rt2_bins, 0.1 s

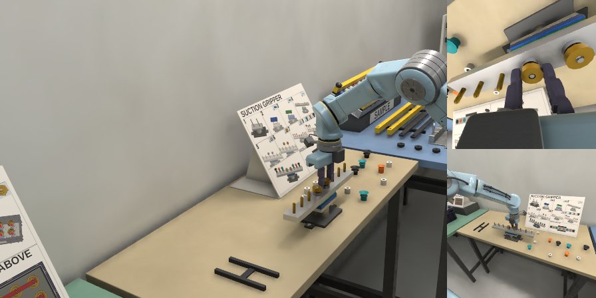R 618 -52 107, 0 0 -100, 22 98 0, 27. Base. Camera 28 1241 715, 56 -76 -34, -81 -58 -5

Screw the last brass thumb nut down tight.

0 127 128 128 128 128 118 255 128 128 128
